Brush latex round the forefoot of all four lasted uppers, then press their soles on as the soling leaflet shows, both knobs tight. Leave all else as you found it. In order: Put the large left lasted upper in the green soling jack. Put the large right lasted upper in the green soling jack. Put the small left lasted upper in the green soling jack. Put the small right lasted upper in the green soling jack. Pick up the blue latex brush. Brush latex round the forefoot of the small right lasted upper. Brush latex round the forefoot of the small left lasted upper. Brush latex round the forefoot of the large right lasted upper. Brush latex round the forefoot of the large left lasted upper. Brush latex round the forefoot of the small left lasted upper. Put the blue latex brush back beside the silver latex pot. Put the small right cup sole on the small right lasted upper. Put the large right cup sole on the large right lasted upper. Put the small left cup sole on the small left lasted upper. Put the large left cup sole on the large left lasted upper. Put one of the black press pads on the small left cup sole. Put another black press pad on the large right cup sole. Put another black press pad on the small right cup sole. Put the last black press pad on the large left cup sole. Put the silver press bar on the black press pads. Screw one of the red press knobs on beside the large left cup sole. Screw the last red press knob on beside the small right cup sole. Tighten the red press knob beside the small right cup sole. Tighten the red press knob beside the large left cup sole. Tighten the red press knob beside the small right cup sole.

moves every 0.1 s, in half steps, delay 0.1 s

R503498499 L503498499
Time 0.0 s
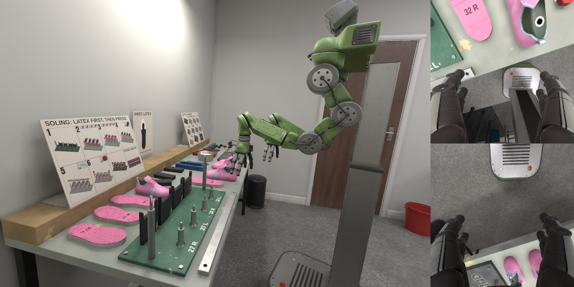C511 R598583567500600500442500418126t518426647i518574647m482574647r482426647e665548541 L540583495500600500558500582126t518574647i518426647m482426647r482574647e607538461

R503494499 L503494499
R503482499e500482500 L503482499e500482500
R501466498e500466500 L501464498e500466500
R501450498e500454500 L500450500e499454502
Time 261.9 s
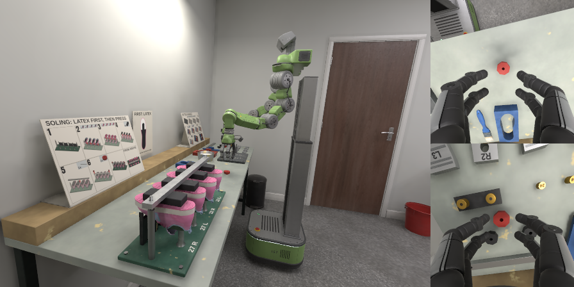C511 R531598754501600500459500409041t519473647i518530646m482529647r482471647e594519713 L525587547501600501449501414047t518531646i518468647m482468646r482532646e593526582

R503542499t500506500i500495500m500495500r500505500 L502594497499514502500t500496500i500505500m500504500r500495500
R503522499t500506500m500495500r500505500 L501576498498508503500t500495500i500505500m500504500r500495500
Rt500506500i500496500m500495500r500505500 L503554499t500496500i500505500m500504500r500495500
Rt500506500i500496500m500495500r500505500 L503528499t500496500i500505500m500504500r500495500
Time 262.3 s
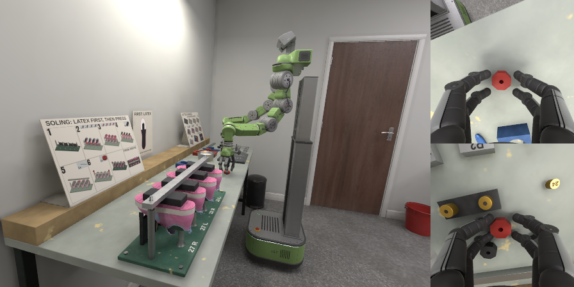C511 R531604754501600500459500409029t519480647i518525646m482523647r482477647e593519713 L524603547500600501443501418035t518525646i518474647m482472646r482526646e592530581

Rt500506500i500496500m500495500r500505500 Lt500496500i500505500m500504500r500495500
Rt500506500i500496500m500495500r500505500 Lt500496500i500505500m500504500r500495500
Rt500506499i500496500m500495500r500505500 L502500501t500496500i500505500m500504500r500495500
Rt500500499i500496501m500500499r500506500 Lt500496500i500505500m500504500r500495500
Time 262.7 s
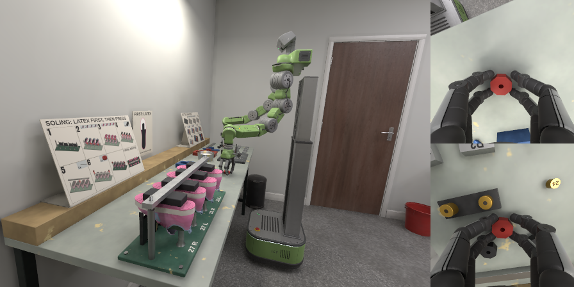C511 R531604754500600500459500409018t519487647i518520646m482520647r482482647e593520713 L525604547500600500443500418025t518520646i518480647m482477646r482521646e593530582

R503500499i500496500m500500499r500501499 Lt500496500i500505500m500504500r500495500
Ri500495500r500500499 Lt500496500i500505500m500504500r500495500
Rt499505498i500495498m500493498r500507497 Lt500496500i500501500m500504501r500500501
Rt499514495i500484493m500481493r500520492 Lt500498501m500504501r500501500
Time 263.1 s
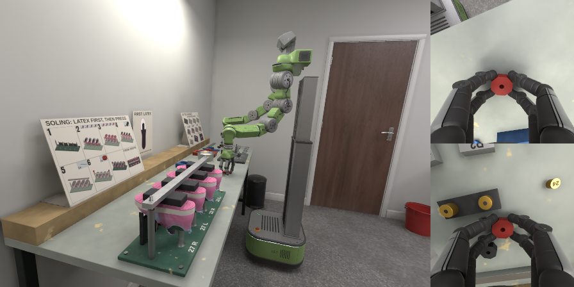C511 R531604754500600500459500409015t519485646i518517647m482520646r482482646e593520713 L524604547500600500443500418017t518516647i518483647m482481647r482517647e593530582

Rt500517493i500478490m500476491r500526489 Lt500496498i500508497m500506498r500492497
Lt500488494i500522491m500517492r500479491
Rm500478491 Lt500480490i500531484m500528486r500469484
Ri500478490r500522490 Lt500479490i500532483m500529485r500468483
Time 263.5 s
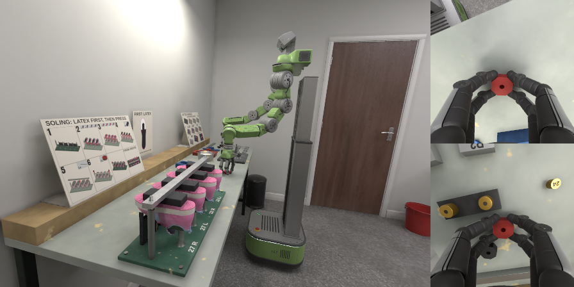C511 R531604754500600500459500409011t519489646i518516646m482518646r482485646e593520713 L525604547500600500443500418012t519514646i518485646m482484645r482515646e593530582

hold
Lr500470484
hold
hold
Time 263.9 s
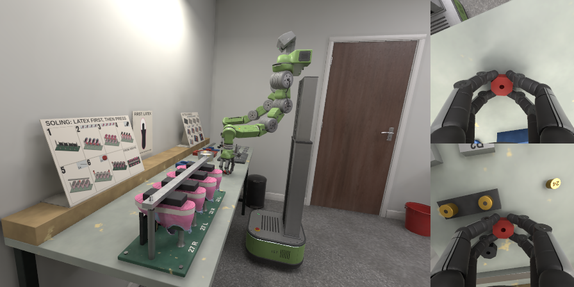C511 R531604754500600500459500409011t519489646i518516646m482518646r482485646e593520713 L524604547500600500443500418011t519513645i518485646m482484645r482514646e593530582

hold
hold
hold
L502498501
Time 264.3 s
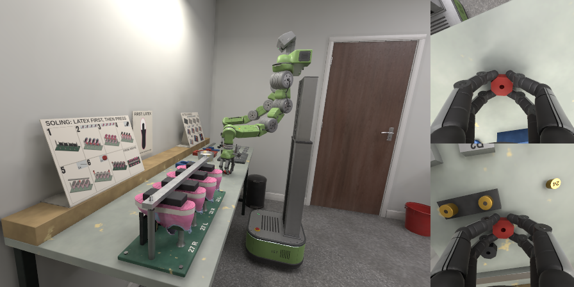C511 R531604754500600500459500409011t519489646i518516646m482518646r482485646e593520713 L524604547500600500443500418011t519513645i518485646m482484645r482514646e593530582

hold
hold
hold
R501466498500498500500 L502466501500498500500
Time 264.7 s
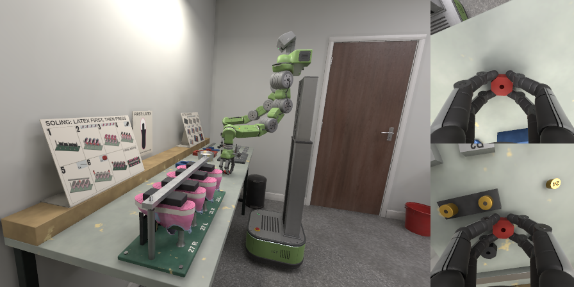C511 R531604754500600500459500409011t519489646i518516646m482518646r482485646e593520713 L524604547500600500443500418011t519513645i518485646m482484645r482514646e593530582

R502434497500494500500 L500432504500492500500
R505414487499474502500t499514493i500477489m500476490r500524490 L497416517500470500500
R512416475500452500500t499516492i500474488m500474488r500526488 L499422531501446498500
R511428467500434500500t498518490i500472485m500472486r500529485 L497440542501430498500
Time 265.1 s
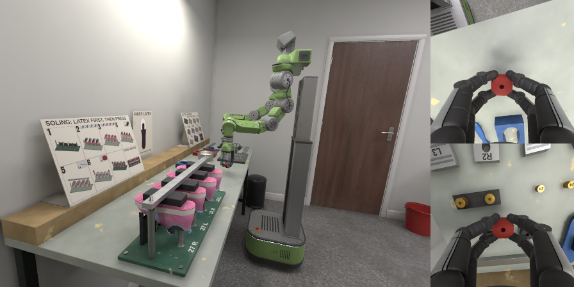C511 R532589751500600501475500403010t520489645i518515646m482517646r482486646e597519710 L524590550500600500460500408011t519513645i518485646m482484645r482514646e594527583

R511444463500424500500t498519490i500470484m500470485r500530484 L494458547500422500500
R512456461499422497500 L493470549500418500500
R511458460499422497500 L493470549501418498500
R510458462498422499500 L493470549503418499500
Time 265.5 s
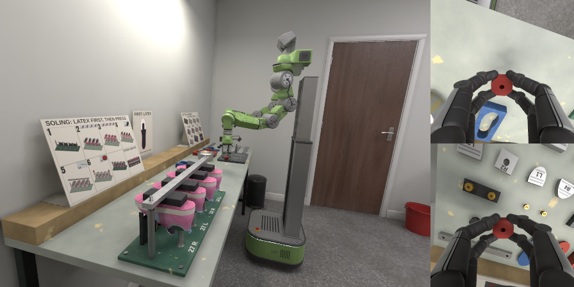C511 R534579744500600501528501404009t520490645i518515645m482517646r482486646e601520705 L523583560500600499516499401011t519513645i518485646m482484645r482514646e595523586

R512458461498422499500 L492470548502420501500
R514456462500422500500 L492470548500420500500
R514456462500422500500 L490470547500420500500
R512458461498422499500 L487470548502418501500
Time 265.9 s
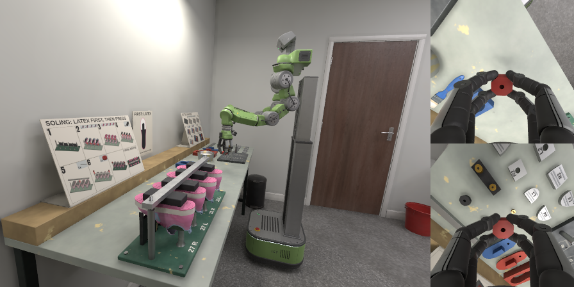C511 R536570736499600501574501433009t520490645i518515645m482517646r482486646e605520701 L520577570500600499566499425011t519513645i518485646m482484645r482514646e595518587

R511458460499422497500 L487470548502418501500
R510458462501424498500 L487470548502418501500
R511456463500424500500 L492470548502418501500
R512458461498422499500 L494470547503420499500
